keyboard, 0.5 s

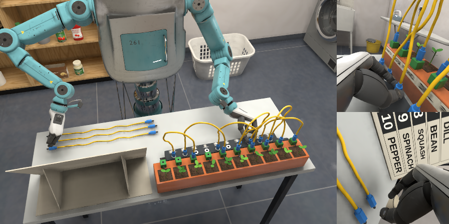R -499 934 726, -55 82 -14, 22 -3 -98, 12, tips 15 27 124, 16 66 125, 6 43 74. L 323 940 734, 6 57 -82, -100 3 -6, 0, tips 17 -38 124, 17 -61 126, 7 -44 64. Base. Camera 987, -1 72 69, 100 1 0

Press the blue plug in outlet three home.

L> d2 r7 w9 z5 thumb -1 23 6 index -4 -24 8 middle 0 0 1
